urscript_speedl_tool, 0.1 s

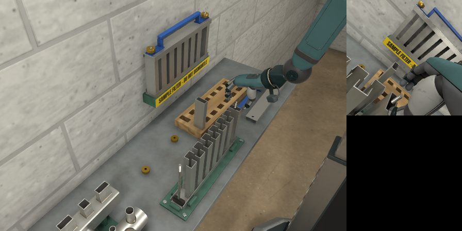R 220 639 776, -14 98 12, -76 -19 62, 46, tips 15 18 124, 21 78 126, 4 80 125. Base. Camera 844, 0 67 74, 100 0 0

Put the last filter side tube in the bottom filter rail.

speedl(in_tool([0.008, 0.125, -0.086, 0.07, -0.06, -0.01]), a=5)
rq_move(122)
set_thumb([0.000, 0.000, 0.000])
set_index([0.000, 0.000, 0.000])
set_middle([0.000, 0.000, 0.000])
set_base([0.000, 0.000, 0.00])
